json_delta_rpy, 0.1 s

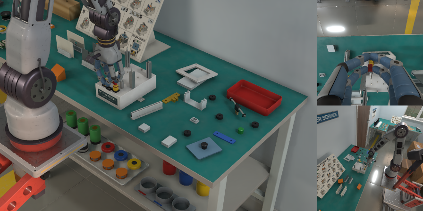R 633 4 125, 4 0 -100, 1 100 0, 0, tips 18 -7 144, 18 6 144, -18 12 146, -18 -13 146. Base. Camera -389 -1053 1100, 62 51 -59, 64 -76 2

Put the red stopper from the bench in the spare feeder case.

{"arm": {"position": {"x": 1.6, "y": 8.4, "z": -8.1}}}
